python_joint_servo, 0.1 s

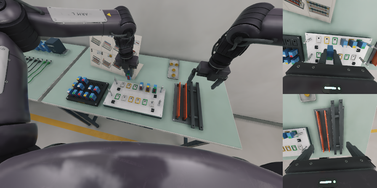R joints 137 48 -136 109 -72 25 152, 463 -276 202, 0 0 -100, -17 -99 0, 110. L joints 112 20 -116 83 -74 23 142, 543 106 165, 0 0 -100, -17 -99 0, 19. Torso joints 756. Base. Camera 126 3 604, 54 4 -84, 7 -100 0
right.servo_j([2.387, 0.843, -2.377, 1.909, -1.261, 0.429, 2.660])
right.gripper.move(0.110)
left.servo_j([1.963, 0.350, -2.032, 1.453, -1.295, 0.402, 2.477])
left.gripper.move(0.019)
torso.move(0.756)
base.move(0.000, 0.000, 0.000)

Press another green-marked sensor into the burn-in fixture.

right.servo_j([2.389, 0.842, -2.376, 1.909, -1.263, 0.432, 2.660])
left.servo_j([1.906, 0.289, -2.036, 1.410, -1.253, 0.374, 2.511])
left.gripper.move(0.000)
torso.move(0.755)
